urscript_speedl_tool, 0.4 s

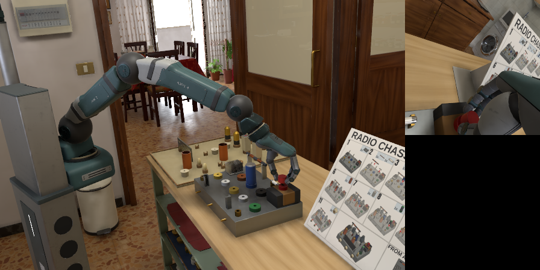R 194 477 984, 1 100 0, 92 -1 -40, 15, tips 14 31 124, 21 60 125, 3 63 126. Base. Camera 1422, -3 32 95, 100 8 0

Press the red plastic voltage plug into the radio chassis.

speedl(in_tool([0.003, 0.004, -0.005, 0.00, 0.00, 0.00]), a=5)
rq_move(254)
set_thumb([0.000, 0.000, 0.000])
set_index([0.000, 0.000, 0.000])
set_middle([0.000, 0.000, 0.000])
set_base([0.000, 0.000, 0.000])
